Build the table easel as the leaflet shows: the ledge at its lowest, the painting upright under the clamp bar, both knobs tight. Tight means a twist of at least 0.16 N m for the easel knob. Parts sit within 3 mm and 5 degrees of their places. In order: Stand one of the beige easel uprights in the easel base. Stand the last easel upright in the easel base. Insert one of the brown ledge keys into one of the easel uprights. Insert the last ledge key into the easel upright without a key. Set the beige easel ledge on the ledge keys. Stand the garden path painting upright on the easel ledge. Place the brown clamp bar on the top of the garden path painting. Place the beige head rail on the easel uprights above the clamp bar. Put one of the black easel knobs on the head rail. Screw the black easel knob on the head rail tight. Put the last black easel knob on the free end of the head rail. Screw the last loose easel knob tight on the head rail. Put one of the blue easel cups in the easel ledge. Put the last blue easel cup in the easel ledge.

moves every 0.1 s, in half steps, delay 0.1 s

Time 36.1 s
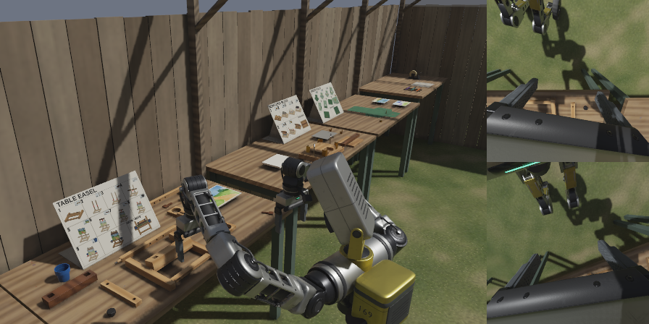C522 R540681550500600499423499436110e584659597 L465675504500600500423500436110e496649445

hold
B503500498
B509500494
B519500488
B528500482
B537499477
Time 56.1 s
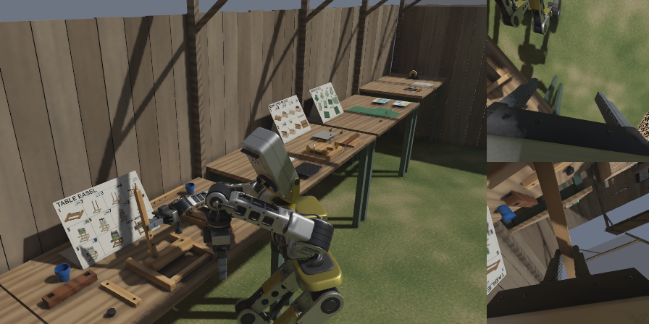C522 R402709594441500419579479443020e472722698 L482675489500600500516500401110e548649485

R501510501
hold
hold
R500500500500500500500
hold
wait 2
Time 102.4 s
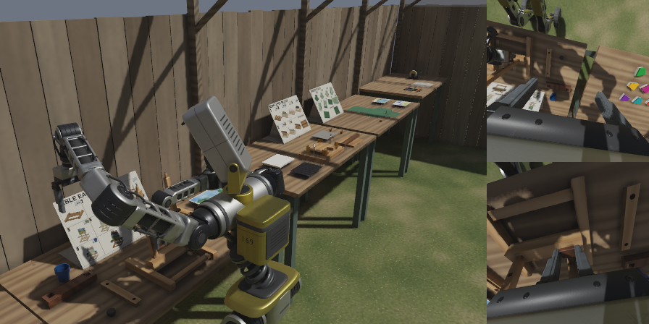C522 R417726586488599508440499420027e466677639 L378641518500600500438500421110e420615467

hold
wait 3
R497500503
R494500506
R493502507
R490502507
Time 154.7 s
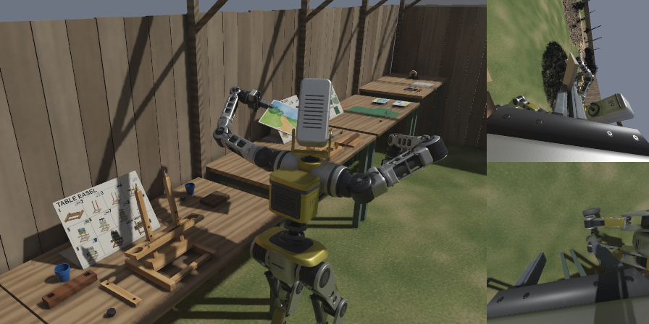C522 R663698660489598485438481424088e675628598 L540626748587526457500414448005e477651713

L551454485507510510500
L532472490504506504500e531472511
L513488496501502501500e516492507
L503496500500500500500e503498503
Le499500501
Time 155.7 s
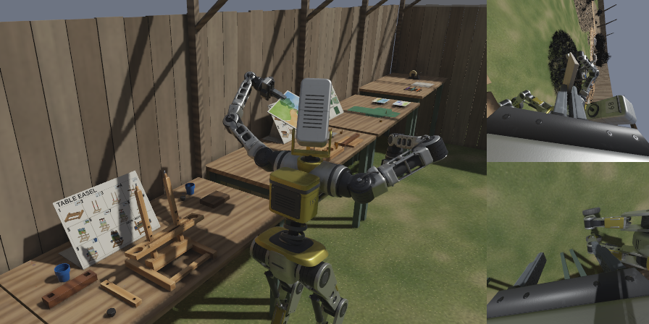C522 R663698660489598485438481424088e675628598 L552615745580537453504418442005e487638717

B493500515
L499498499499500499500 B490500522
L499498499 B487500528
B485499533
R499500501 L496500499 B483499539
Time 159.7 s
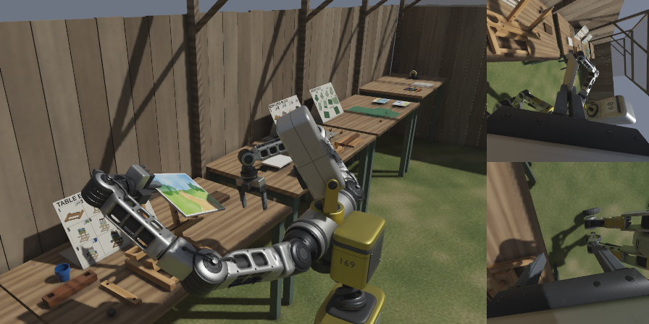C522 R511698614516598491583481448088e571628633 L441615493537537585556418511005e476639432

hold
hold
hold
B502500500
B509500499
B519500499
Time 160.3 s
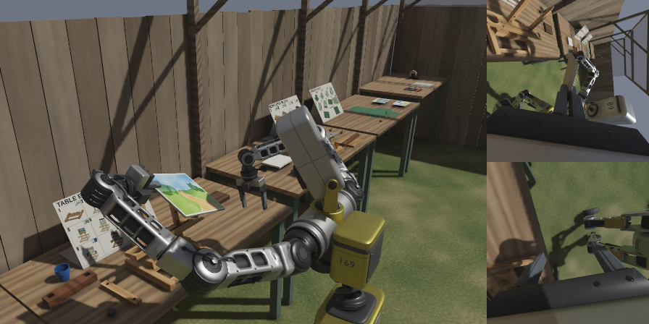C522 R511698614516598491583481448088e571628633 L441615494537537585556418511005e476639432

B529500498
B538500497
B547500497
B554500497
B559500496
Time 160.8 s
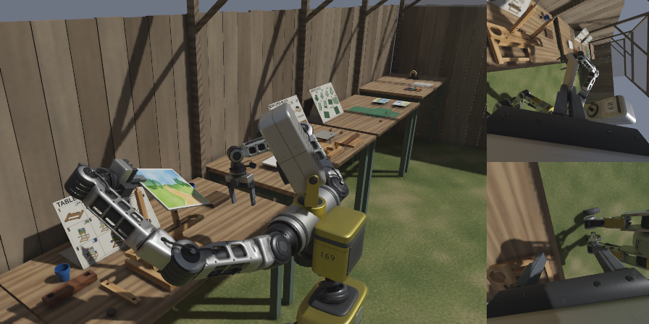C522 R497698624516598491583482447088e558628643 L426615504538537585556418510005e461639443

B562499495
B565499495
B566500496
B564500496
B561500496
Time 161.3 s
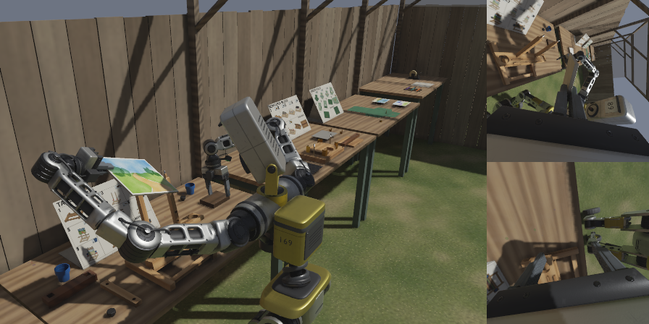C522 R470698646516598491582481445088e531628663 L396615527539537584557418509005e430638465

B557500496
B551500496
B544500497
B535500498
B526500498
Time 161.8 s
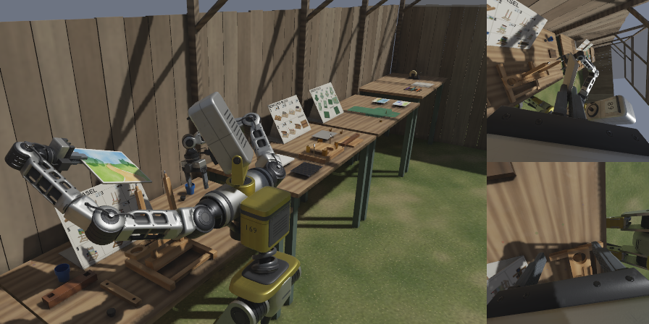C522 R446698664516598490581481444088e508628681 L371616547541537584557418509005e404638484

B516500499
B506500500
hold
hold
hold
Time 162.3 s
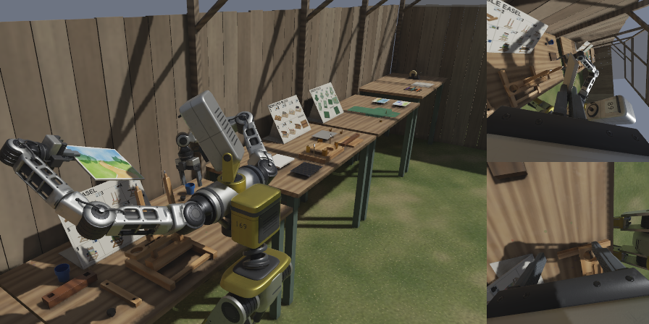C522 R440698669516598490581481444088e502628686 L365615551541537583557418508005e398638489

hold
hold
hold
L506510497504494501500
L510526493507488504500
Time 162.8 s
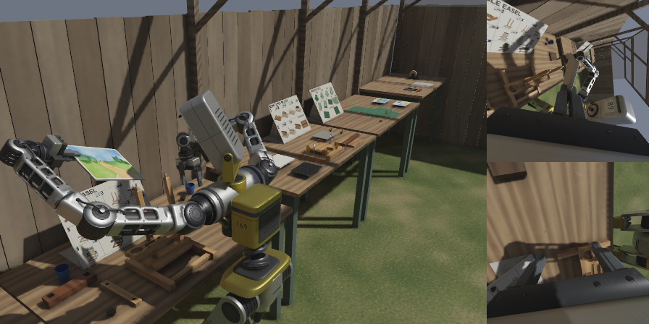C522 R440698669516598490581481444088e502628685 L365616552540537584557418508005e398639489

L522552486514484506500
L534576486521484507500
L541588493527488507500
L545592500530496507500
L550592501533502507500
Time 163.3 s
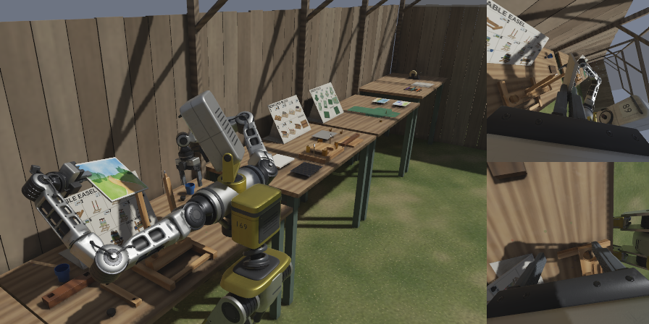C522 R440698669516598490581481444088e502628686 L373634549526522594561421502005e408662473

L554592499535506507500e575600475
L552592501535508510500
L550588504534508511500
L545580522534508514500
L540570545530510518500
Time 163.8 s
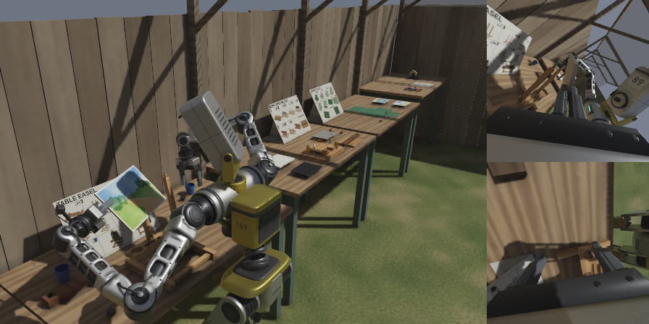C522 R440698669516598490581481444088e502629685 L387659551530494595568431474005e428690468

L533556569524514524500
L526542585517516528500
L522530592512516531500
L518522593506516531500e420468528
L516518586503514531500e421464532
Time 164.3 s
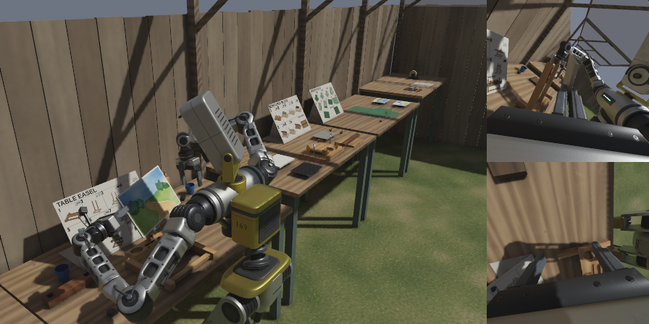C522 R440698669516598490581481444088e502629685 L396672572547486587576457452005e422697474

L515518576502514530500e433484543
L513524566502512527500e447508551
L512534556500510523500e462522550
L506534537500506514500e482522536
L500526514e497516514
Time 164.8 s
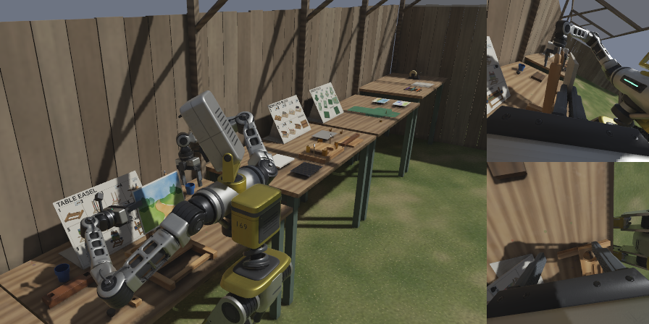C522 R440698669516598490581481444088e502628685 L400679591560499580578477442005e405695486

L497516500e503508503
Le503504500
L499500499
L500500500
hold
hold
